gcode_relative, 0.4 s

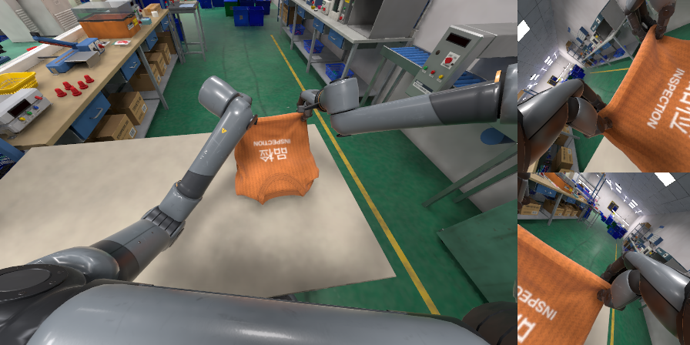R 689 -104 203, 26 7 -96, 94 22 27, 4, tips 15 38 122, 24 57 124, 6 59 126, -13 50 121. L 643 109 204, 27 10 -96, -94 26 -24, 3, tips 18 -35 124, 24 -54 126, 6 -54 126, -13 -48 121. Base. Head 5 52. Camera 125 7 575, 61 5 -79, 9 -100 0

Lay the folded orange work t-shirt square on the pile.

T1 G91 G1 X23.0 Y5.6 Z-26.2 A-0.4 B1.8 C0.0 S0.0
T2 G91 G1 X22.5 Y5.4 Z-25.8 A-0.6 B2.1 C0.0 S0.0
